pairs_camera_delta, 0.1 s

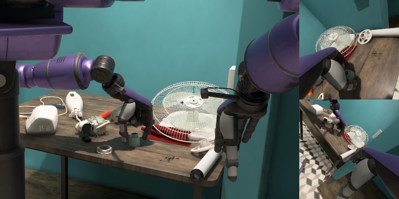R 235 183 1224, -5 96 27, 2 -27 96, 168, tips 26 -19 216, 37 182 218, 7 183 219, -22 184 213, -49 181 180. L -58 157 1690, -5 96 27, -78 13 -61, 45, tips 26 -33 218, 27 -131 219, 11 -76 130, -17 -70 116, -38 -68 104. Camera 1406, 5 -96 -27

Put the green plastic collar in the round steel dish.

R: position x=+0 y=+0 z=+0 thumb thumb_x=+0 thumb_y=+0 thumb_z=+0 index index_x=+0 index_y=+0 index_z=+0 middle middle_x=+0 middle_y=+0 middle_z=+0 ring ring_x=+0 ring_y=+0 ring_z=+0 little little_x=+0 little_y=+0 little_z=+0 | L: position x=+0 y=-1 z=+0 rotation rx=+0.1 ry=-0.1 rz=+0.1 grip=-5 thumb thumb_x=+0 thumb_y=-8 thumb_z=+0 index index_x=+0 index_y=+4 index_z=+0 middle middle_x=+0 middle_y=+0 middle_z=+1 ring ring_x=+0 ring_y=+0 ring_z=-1 little little_x=+1 little_y=+0 little_z=+0
